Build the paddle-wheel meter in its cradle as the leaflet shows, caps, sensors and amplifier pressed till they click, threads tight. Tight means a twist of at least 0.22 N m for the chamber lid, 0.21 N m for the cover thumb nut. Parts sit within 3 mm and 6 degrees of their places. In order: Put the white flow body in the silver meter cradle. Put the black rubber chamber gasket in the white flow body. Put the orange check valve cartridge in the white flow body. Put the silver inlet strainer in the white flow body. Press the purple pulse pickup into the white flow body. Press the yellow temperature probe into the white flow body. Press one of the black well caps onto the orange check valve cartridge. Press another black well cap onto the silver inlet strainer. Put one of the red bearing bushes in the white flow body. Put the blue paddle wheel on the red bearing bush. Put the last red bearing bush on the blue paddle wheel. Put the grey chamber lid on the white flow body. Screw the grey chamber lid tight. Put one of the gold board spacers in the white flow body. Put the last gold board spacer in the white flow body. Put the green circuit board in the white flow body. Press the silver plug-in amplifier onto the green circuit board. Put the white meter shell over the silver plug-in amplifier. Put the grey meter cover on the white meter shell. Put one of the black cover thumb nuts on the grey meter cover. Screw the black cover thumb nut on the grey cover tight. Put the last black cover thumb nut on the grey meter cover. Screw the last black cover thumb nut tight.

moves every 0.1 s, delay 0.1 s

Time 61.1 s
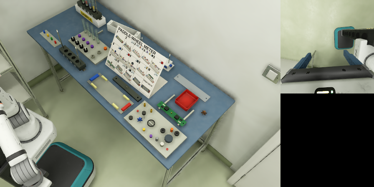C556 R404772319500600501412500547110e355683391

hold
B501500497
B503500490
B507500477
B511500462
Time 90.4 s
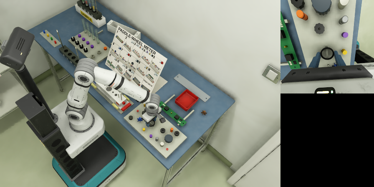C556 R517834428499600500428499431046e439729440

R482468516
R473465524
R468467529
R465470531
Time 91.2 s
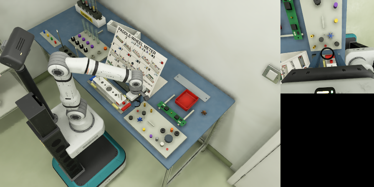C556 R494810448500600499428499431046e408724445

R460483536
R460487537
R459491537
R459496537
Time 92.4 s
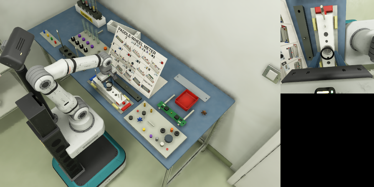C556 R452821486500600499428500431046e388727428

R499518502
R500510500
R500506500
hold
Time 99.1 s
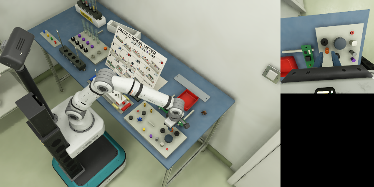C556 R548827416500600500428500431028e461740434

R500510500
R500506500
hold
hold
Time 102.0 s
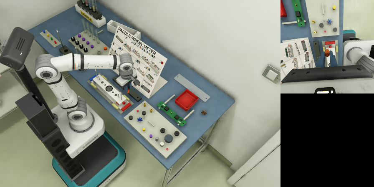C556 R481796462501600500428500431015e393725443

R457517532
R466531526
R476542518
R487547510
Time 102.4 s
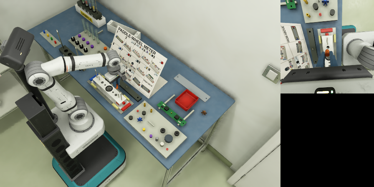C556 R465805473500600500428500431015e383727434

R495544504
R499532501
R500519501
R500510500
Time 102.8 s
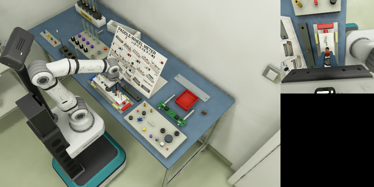C556 R463821475500600500428500431015e386727435

R501505500
R500502500
hold
R500500500
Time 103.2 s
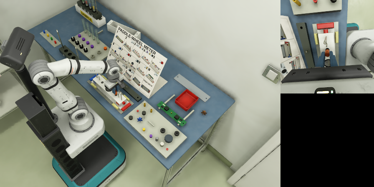C556 R463823475500600500428500431015e388726435

hold
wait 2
R500501500
R500504500
R500505500
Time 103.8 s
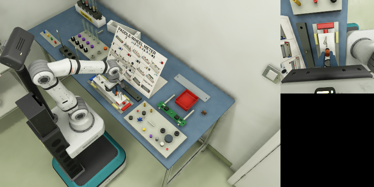C556 R463823475500600500428500431015e388726435

R500506500
R500506500
R500506500
R501506500
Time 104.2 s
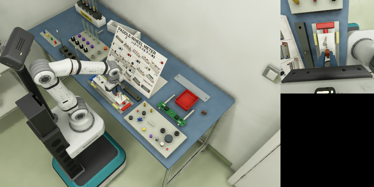C556 R463826475500600500428500431015e389726436

R500506500
R500506500
R500505500
R501505500
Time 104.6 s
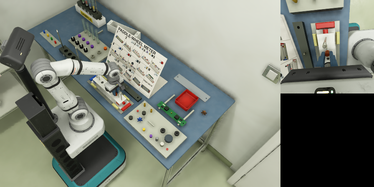C556 R463828475500600500428500431015e390726436

R500506500
R500506500
R500505500
hold
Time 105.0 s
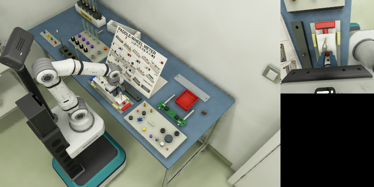C556 R463831475500600500428500431015e391725437

R500501500
R500500500
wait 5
R500500500500500500515
R500500500500500500508
hold
hold
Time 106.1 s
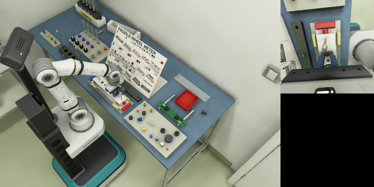C556 R463831475500600500428500431022e392725437

hold
hold
R500491500
R500481499
R502465497
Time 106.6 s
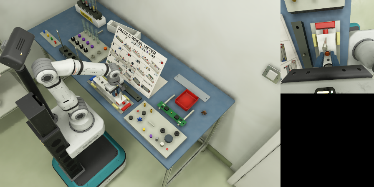C556 R463829475500600500428500431023e391726437

R506453493500501500505
R511449486
R517452479500500500500
R525460471
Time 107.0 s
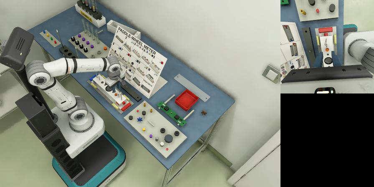C556 R466810471500600500427500431028e384727435

R530469464
R535480458
R537489455
R538498454
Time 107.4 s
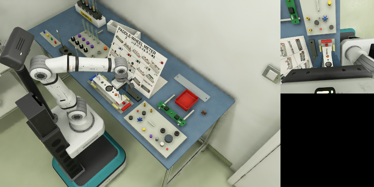C556 R479798456500600501428501431028e386726442

R538504455
R537509455
R537513455
R537517455
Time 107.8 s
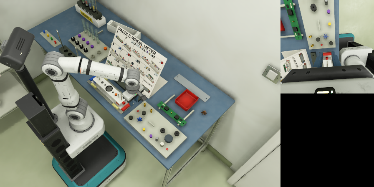C556 R494800438500600501428501431028e401724446

R537520456
R536522457499500500500
R535524458
R534527459
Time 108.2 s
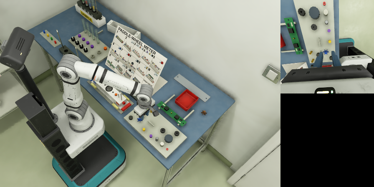C556 R509808420500600501428500431028e420725442

R533529460
R529530465
R524529471
R516524481
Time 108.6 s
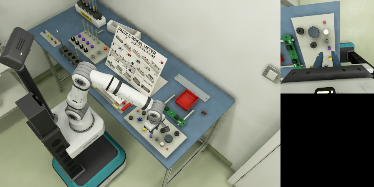C556 R522819406499600501428500431028e437729435

R509517489
R504510495
R501505498
hold
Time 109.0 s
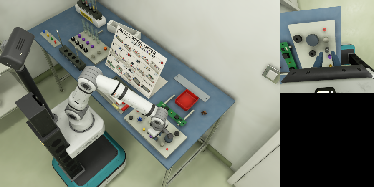C556 R525825401500600501427500431028e444732431

R500501500
hold
hold
hold
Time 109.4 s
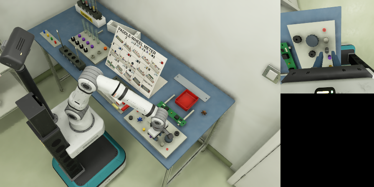C556 R525826401500600500428500431028e445732431

R500503501
R501508501
R501512501
R501513500
R501510500
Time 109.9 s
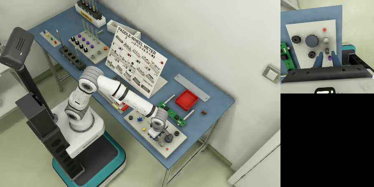C556 R526829402500600500427500431028e446733431

R501505500
R500502500
hold
R500500500500500500484
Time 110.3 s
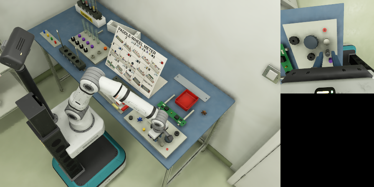C556 R526832402500600500428500431028e447733430

hold
hold
hold
hold
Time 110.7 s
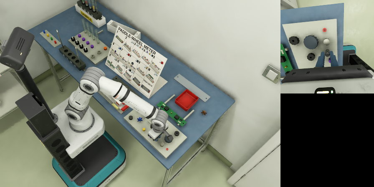C556 R526832402500600500428500431015e447733430

hold
R500500500500500500496
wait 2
R499493501
R497486503
R488477513
R479473523
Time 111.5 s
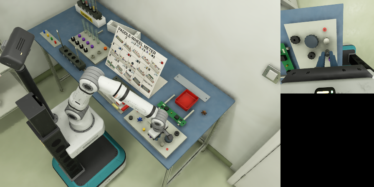C556 R525829402500600500428500431014e445733431

R472471532
R469472536
R467475538
R465476539
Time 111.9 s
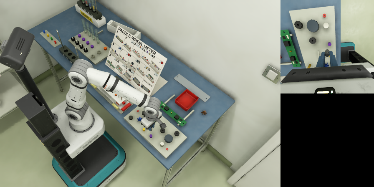C556 R515818414500600500428500431014e431727438

R465478540
R465480541
R464482541
R464482541
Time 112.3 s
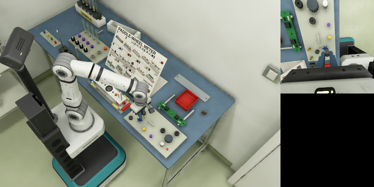C556 R501809430501600500428500431014e412724444

R464483541
R464485541
R463487542
R463488542
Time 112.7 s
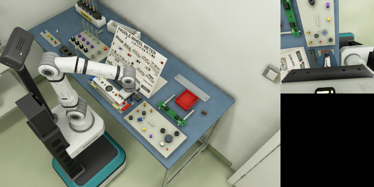C556 R486802446500600500428500431014e394725445

R463489543
R463491543
R463494543
R463497543
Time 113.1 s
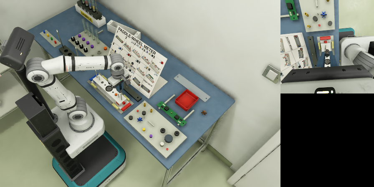C556 R470798464501600499428500431014e382728438

R463501544
R463506544
R464513542
R466519540501499501500
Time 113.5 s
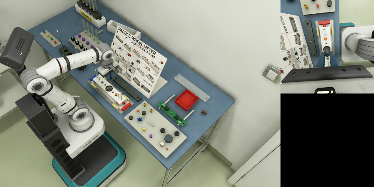C556 R455798481501600499428500431014e381729425

R469529536
R474537531
R482542522
R490540513
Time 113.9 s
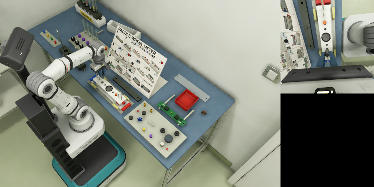C556 R442809495500600499428500430014e391728421

R496530506
R499519503
R500510501
R500506500
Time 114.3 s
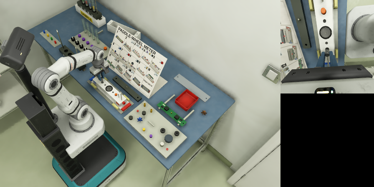C556 R439822499500600500428500430014e395727425

hold
hold
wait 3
R500501501
R500503500
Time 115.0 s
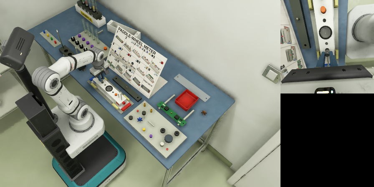C556 R439823499500600500428500430014e395726426

R500505500
R500506500
R500506500
R501506500
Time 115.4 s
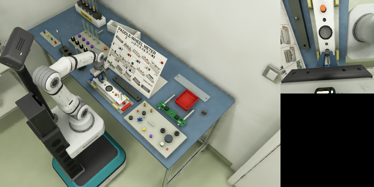C556 R439825499500600500428500430014e396726427

R501506500
R500506500
R500506500
R500506500
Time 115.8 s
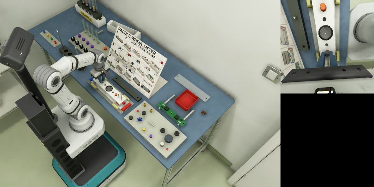C556 R439828499500600500428500431014e397726428

R500506500
R500506500
R500505500
R500503500
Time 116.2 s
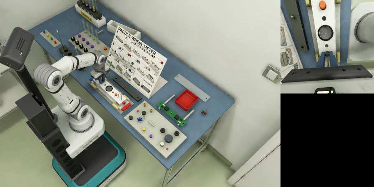C556 R439830499500600500428500430014e398726429

hold
R500500500
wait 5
R500500500500500500515
R500500500500500500508
hold
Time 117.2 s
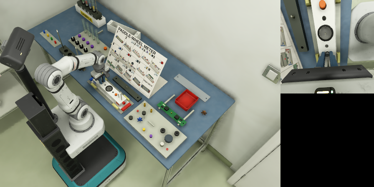C556 R439831499500600500428500430015e398726430

hold
hold
hold
R500492500
R501482499
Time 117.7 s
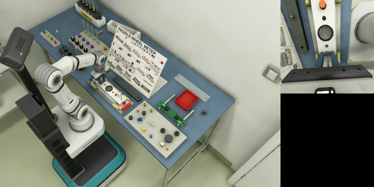C556 R439831499500600500428500430023e398726430

R504468494
R509458488500500499505
R517457479
R524462471
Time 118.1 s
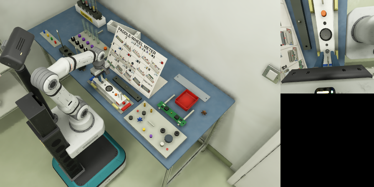C556 R441819496500600500428500430026e393727424

R530472464
R533479460
R535486458
R536491457
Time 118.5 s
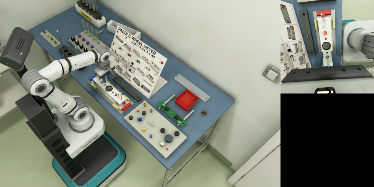C556 R452806483500600501428501430028e382729425

R536496456
R537499456
R537502456
R537505455
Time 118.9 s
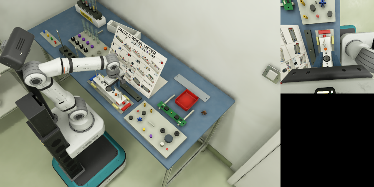C556 R467803466500600501428501430028e380728437

R537507455
R537508456
R536510457498501500500
R536512457
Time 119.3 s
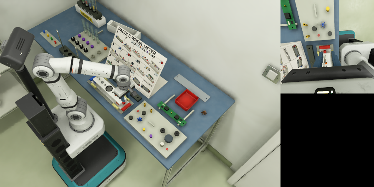C556 R482806448500600501428501430028e392725445

R536514457499500500500
R536516457
R535518458
R535520458
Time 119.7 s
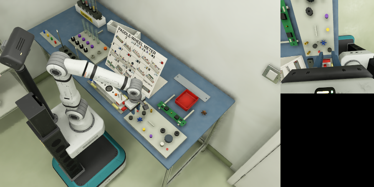C556 R497811431500600501428500431028e409724445

R534523459
R533526461
R528528467
R522527474
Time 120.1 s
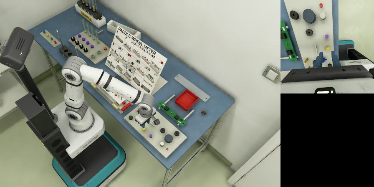C556 R511819414500600501428500431028e428726439

R513522484
R506516493
R502509498
R501505499
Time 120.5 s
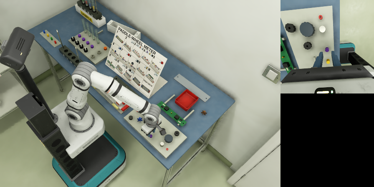C556 R517828407500600500428500431028e438729434

hold
R500501500
hold
hold
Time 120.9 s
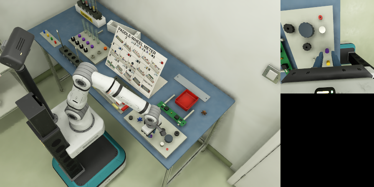C556 R517830407500600500428500431028e438730434

hold
R500505500
R500511501
R501516501
R501516500
R500512500
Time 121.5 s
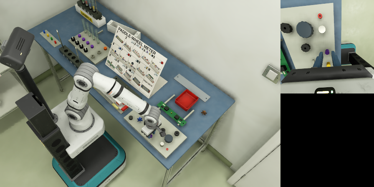C556 R517833407500600500428500431028e440730434

R500507500
hold
hold
R500500500500500500481
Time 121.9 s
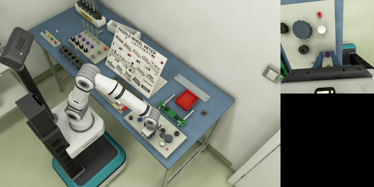C556 R517837407500600500428500431028e442731433

hold
hold
hold
hold
